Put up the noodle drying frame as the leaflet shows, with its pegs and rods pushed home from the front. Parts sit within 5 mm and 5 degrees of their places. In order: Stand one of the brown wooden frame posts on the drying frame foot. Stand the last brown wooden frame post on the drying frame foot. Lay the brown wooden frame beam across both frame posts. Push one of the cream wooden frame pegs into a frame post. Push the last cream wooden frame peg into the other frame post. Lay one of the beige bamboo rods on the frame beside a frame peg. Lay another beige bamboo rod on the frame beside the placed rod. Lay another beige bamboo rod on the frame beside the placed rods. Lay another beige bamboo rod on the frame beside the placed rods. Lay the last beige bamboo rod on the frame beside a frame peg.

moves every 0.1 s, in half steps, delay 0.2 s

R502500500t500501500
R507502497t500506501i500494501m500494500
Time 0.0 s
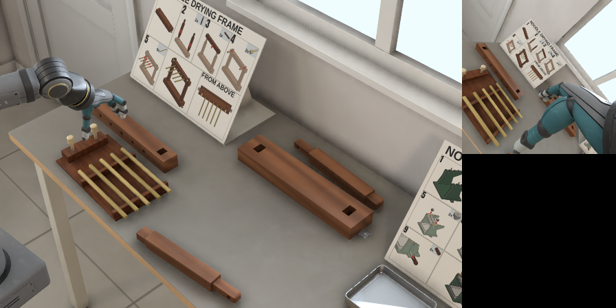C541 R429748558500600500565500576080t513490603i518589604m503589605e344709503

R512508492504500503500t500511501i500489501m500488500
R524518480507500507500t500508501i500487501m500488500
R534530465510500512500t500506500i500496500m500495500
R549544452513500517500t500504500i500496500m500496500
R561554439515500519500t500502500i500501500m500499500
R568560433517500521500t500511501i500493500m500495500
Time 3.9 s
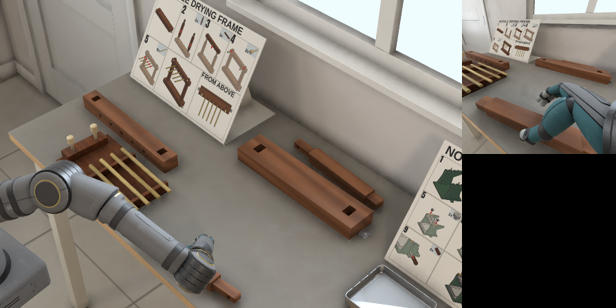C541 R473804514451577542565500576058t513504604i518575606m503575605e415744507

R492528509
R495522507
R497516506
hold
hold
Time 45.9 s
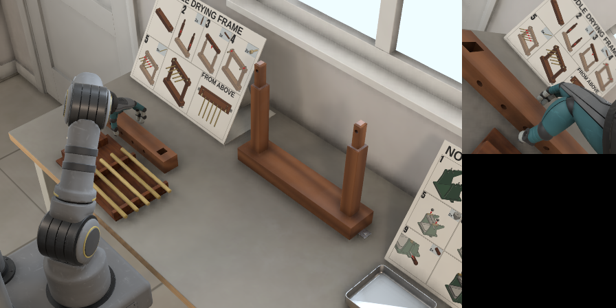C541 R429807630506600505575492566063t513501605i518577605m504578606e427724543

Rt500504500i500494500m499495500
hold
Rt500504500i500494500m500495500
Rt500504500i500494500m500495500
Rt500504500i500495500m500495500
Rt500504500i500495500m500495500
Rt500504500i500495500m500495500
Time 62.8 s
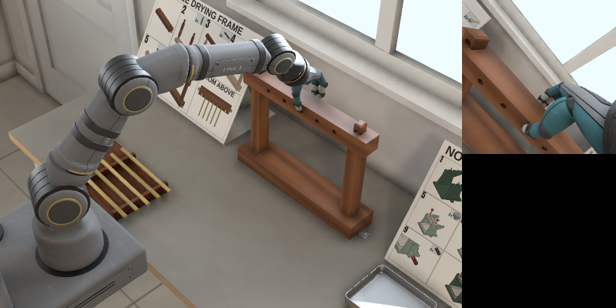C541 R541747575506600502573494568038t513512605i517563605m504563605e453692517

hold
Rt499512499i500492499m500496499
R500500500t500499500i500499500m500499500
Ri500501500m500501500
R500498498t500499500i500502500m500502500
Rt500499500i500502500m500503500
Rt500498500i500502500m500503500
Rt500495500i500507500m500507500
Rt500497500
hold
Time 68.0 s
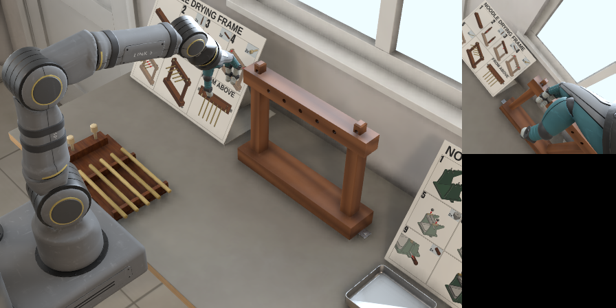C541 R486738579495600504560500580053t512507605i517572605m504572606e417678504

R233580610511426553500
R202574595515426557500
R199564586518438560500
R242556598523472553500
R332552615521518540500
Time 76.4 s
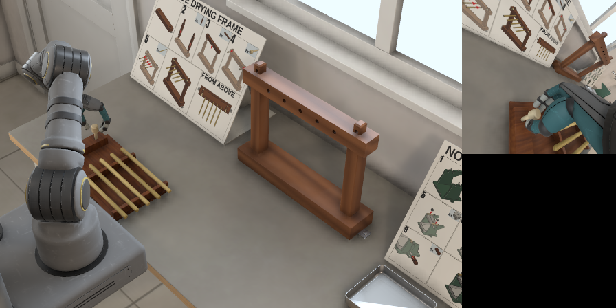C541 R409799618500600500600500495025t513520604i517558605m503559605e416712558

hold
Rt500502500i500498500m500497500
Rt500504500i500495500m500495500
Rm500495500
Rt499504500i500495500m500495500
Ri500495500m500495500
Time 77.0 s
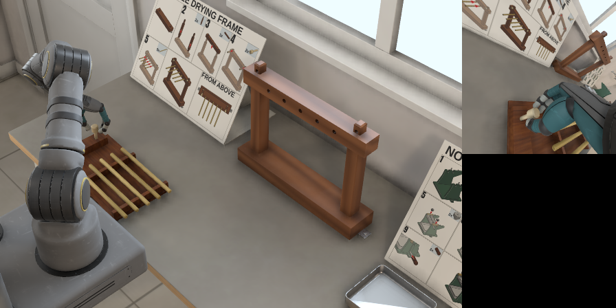C541 R409799618500600500600500495018t513523604i517554605m503555605e416711558

Rt500503500i500495500m500495500
Rt500498500i501500500m500495500
Ri500501500m500494500
Rt500499500m500494500
Rt500504499i500497499m500499499
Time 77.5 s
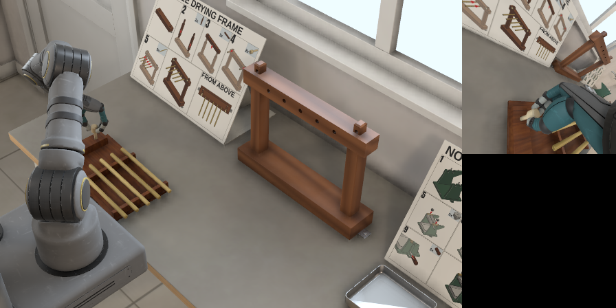C541 R409799618500600500600500495014t513523604i518552606m503548606e416711558

Rt501510498i500493498m500500498
Rt501511497i500493498m500500498
Rt501510498m500498499
Rt501511497i499492498m500497499
Rt501512497i499491497m500496499
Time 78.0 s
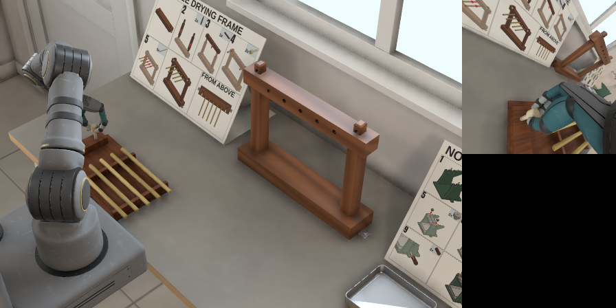C541 R409799618500600500600500495011t513525604i518551605m503547605e416711558

R502496498
R500494498t501513496i499490496m501496498
R500490498
R500486498
R500480498
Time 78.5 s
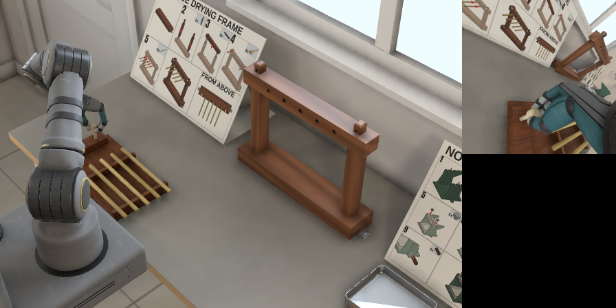C541 R409798618500600500600500495010t513526604i518550605m504546605e416711558

R502478498
R502476500
R502476500
R502476500
R502478500
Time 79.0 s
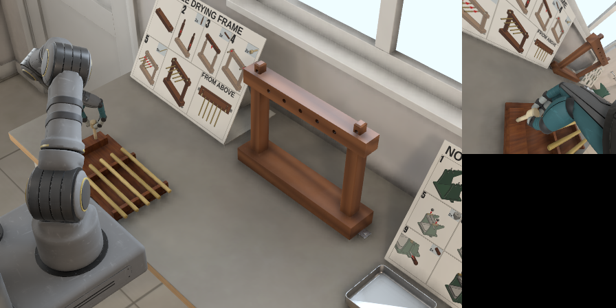C541 R409794618500600500600500495010t513526604i518550605m504546605e416709557

R502480500
R500484500
R500488498
hold
hold
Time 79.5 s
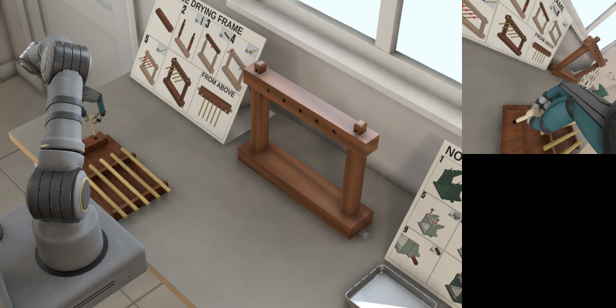C541 R409791618500600500600500495010t513526604i518550605m504546605e416707556

hold
R506494499502500498500
R511488496507502497500m500497499e493486491
R517476493511504494500
R526464488517508493500
R542452483522510490500
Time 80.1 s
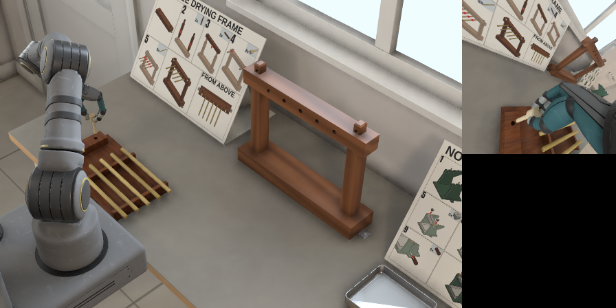C541 R410789618502600503600498494010t513526604i518550605m504546605e416705554

R557448477526512488500
R574446470527514486500
R585450464529514485500
R596452460529514485500
R600456458529514485500
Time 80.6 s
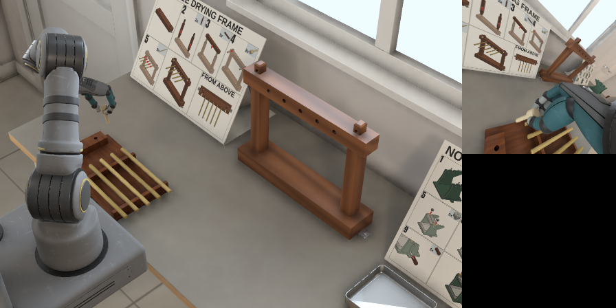C541 R421779613511597519599492485010t513526604i518550605m504546605e418695545

R603458457529514487500
R603458455527514486500
R603456455529514487500
R603456455529514485500
R603456453529514485500
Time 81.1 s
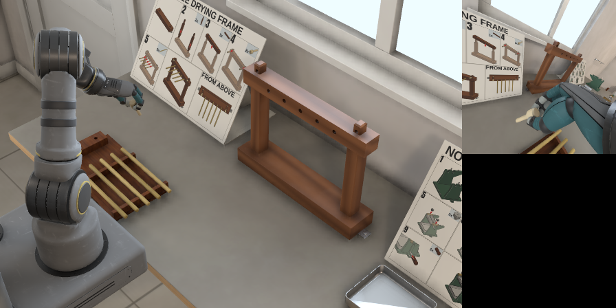C541 R442770605523590537595487474010t513526604i518551605m504546605e420686532

R603456453529514485500
R605458455527514484500
R607458457529514485500
R606460459529514485500
R604460459529514487500
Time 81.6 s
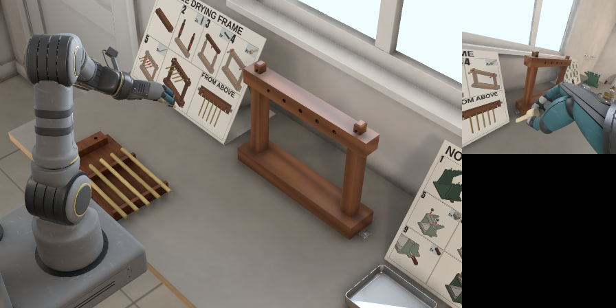C541 R463761597536578551591483462010t513526604i518551605m504546605e421681521

R603460457529514487500
R601458456529514487500
R600460452529514485500
R598462450529514485500
R596470439527514484500
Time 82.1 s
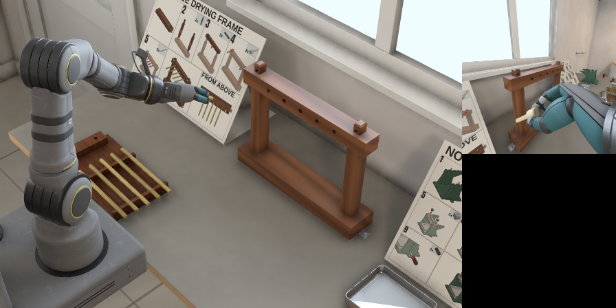C541 R484753588548562562585484450010t512526604i518551605m504546605e421679514

R591476432527512486500
R589486422525512486500
R585492417524512488500
R582496411524512488500
R583498409524512488500
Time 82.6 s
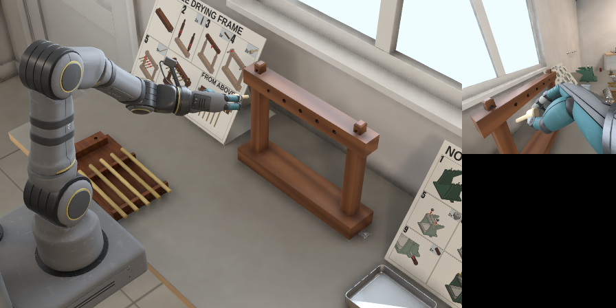C541 R503747575559545567579486440009t512526604i518551605m504546605e423679511

R581498408524512488500
R581498408524512488500
R581500408524512488500
R581500408526512488500
R583500409524512488500i499489496m500498499
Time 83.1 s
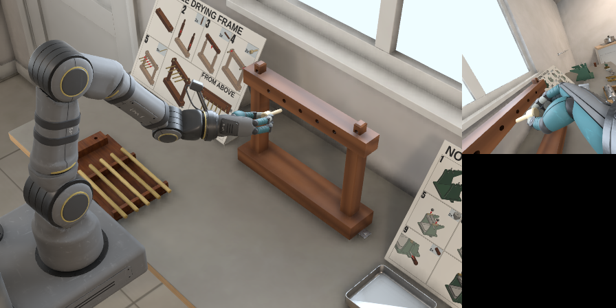C541 R519746556568528568572490432009t512526604i518551605m504546605e428680511

R583498409524510488500
R582496413522510488500
R579494420522510490500
R570496433518508491500
R562498446514508492500
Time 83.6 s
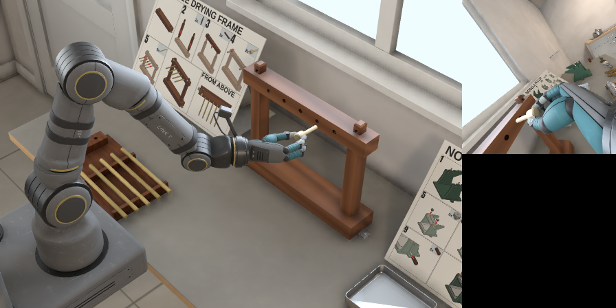C541 R536746538574511566567497426009t512526604i517551605m503546605e438683513

R553500464509504495500
R544498481
R535498496
R526498502
R517498505500502500500
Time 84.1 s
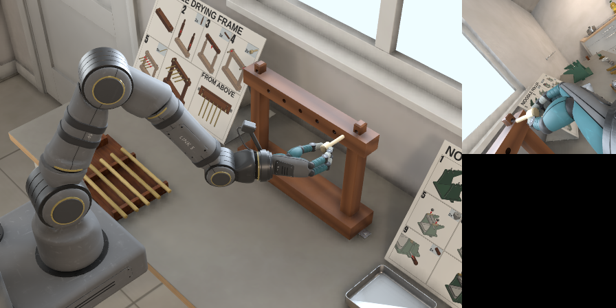C541 R546745531576504565565500424009t512526604i517551605m503546605e445686514

R511500504
hold
hold
hold
hold
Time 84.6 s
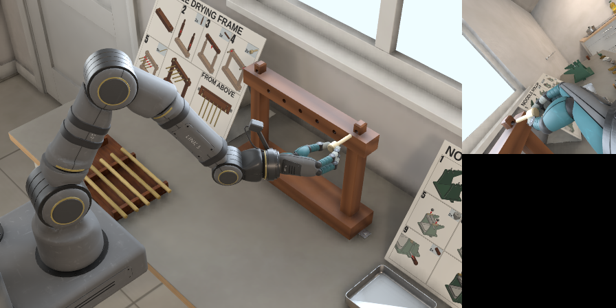C541 R549745532577504564564500423009t512526604i517551605m503546605e446687515

hold
R502500502
R503500505
R507500509502500498500t503513496m500499500
R510500510
R510502510
R510502510502500498500
R509502510
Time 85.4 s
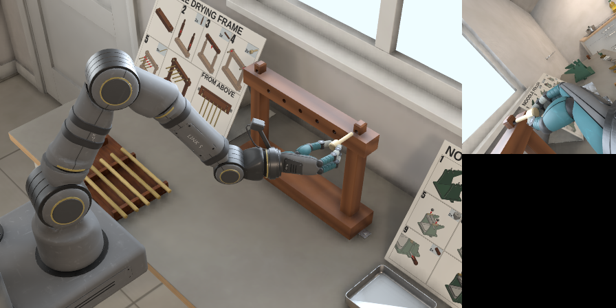C541 R550745533577503564564500423009t512526604i517551605m503546605e447688516

R509500508
hold
hold
hold
hold
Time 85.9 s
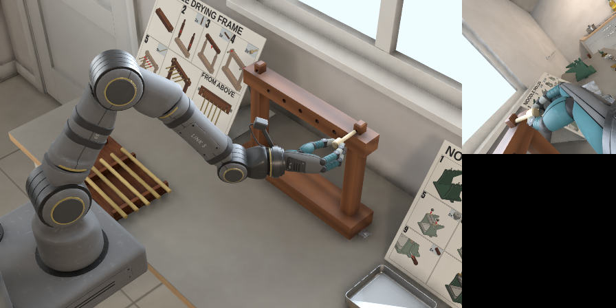C541 R551745534577502564564500423009t512526604i517551605m503546605e448688516

hold
R502502500498502500500
R502504500498502502500
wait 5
R502498502
R503498505
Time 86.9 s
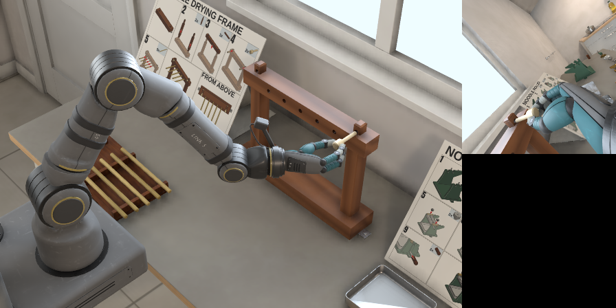C541 R552746534577503563563500422009t512526604i517551605m503546605e449689517

R505498505
R507500505
R509500508
R509500508
hold
hold
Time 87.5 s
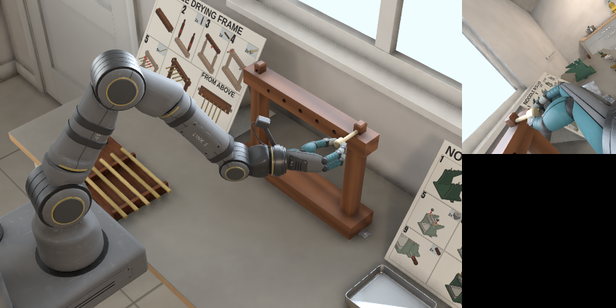C541 R553746536577503563563500423009t512526604i517551605m503546605e449689517

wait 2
R502498502
R504498503
R507498505
R509498508
R510498510
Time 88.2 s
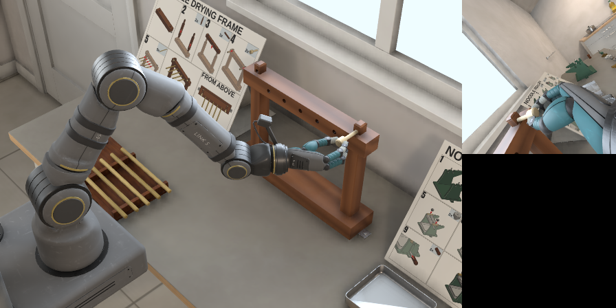C541 R554745536577503563563500422009t512526604i517551605m503546605e449689517

R510500510
R510500510
R510500510
R510500510
R513500508
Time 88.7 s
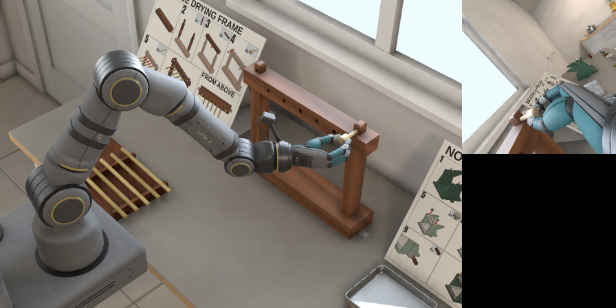C541 R556745538577503563563500423009t512526604i517551605m503546605e450690518

R513500508
R513500508
R510500510
R510498510
R509500508
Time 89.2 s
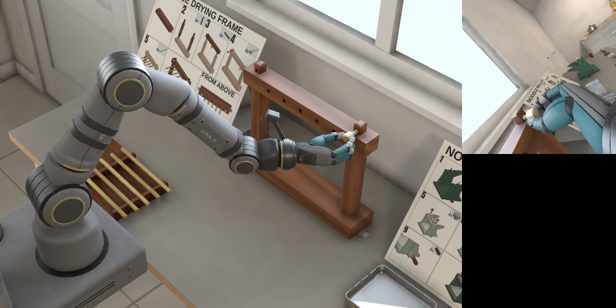C541 R558745540577503563563500422009t512526604i517551605m503546605e452692519

R507500505
hold
hold
hold
hold
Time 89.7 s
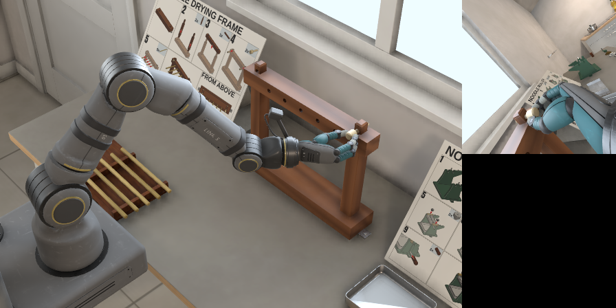C541 R559745541577503563563500423009t512526604i517551605m503546605e452692520

Rt502512496
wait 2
R500500498
R496498497
R495500495
R495500495
R497500495
R497500495
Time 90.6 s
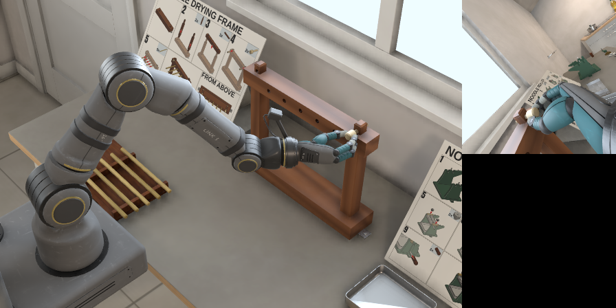C541 R558746541577503563563500423009t512526604i517551605m503546605e452692520

hold
hold
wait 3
R502498500
R504498503
R505500505
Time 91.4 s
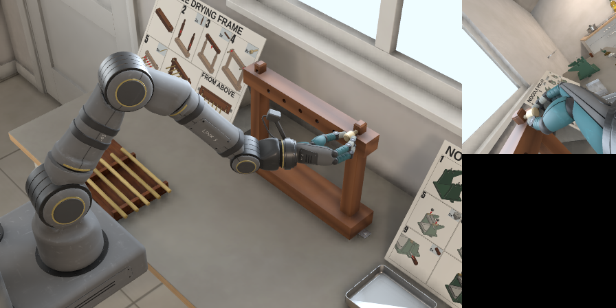C541 R558746540577503563563500422009t512526604i517551605m503546605e452692519

R507500507
R509500508
R511500508
R511500508
R509500508
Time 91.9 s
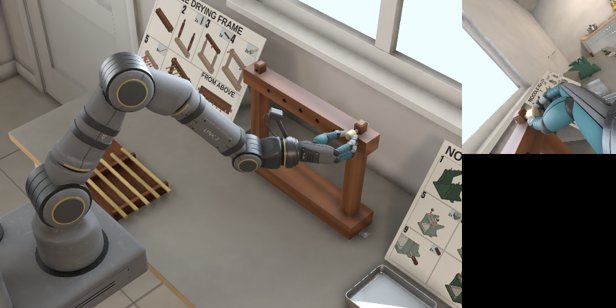C541 R559745541577503563563500422009t512526604i517551605m503546605e452692520

R507500507
R505500507i500488496
R505500507t502514496i500487495m500498499
Rt502516495i500486495m500497499
Rt502517494i499485494
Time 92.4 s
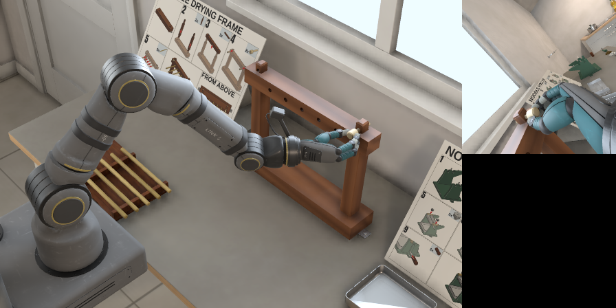C541 R560745542578503563563500422009t512526604i518550605m503546605e453693520

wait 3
R504500503
R502500502
R500500500
R498500500
R496500497t504516495
R495500495
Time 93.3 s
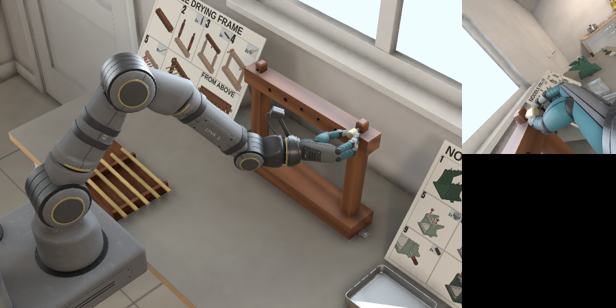C541 R560745542578503563563500422008t511527604i519550605m503545605e453693520

R495500493t504510497i498488495m500500499
R495500493
R495500493t504511497i498488496
R495500495
hold
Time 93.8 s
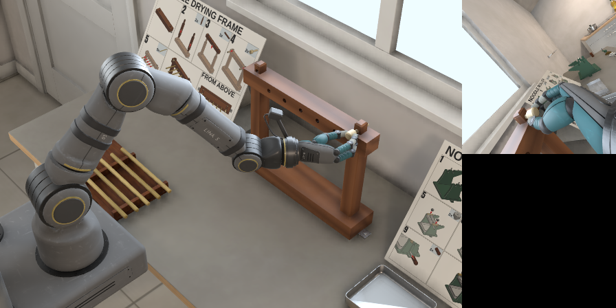C541 R559745541577503563563500423009t512526604i518550605m503545605e452692520

hold
hold
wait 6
R502498500m500500501
hold
R504498503
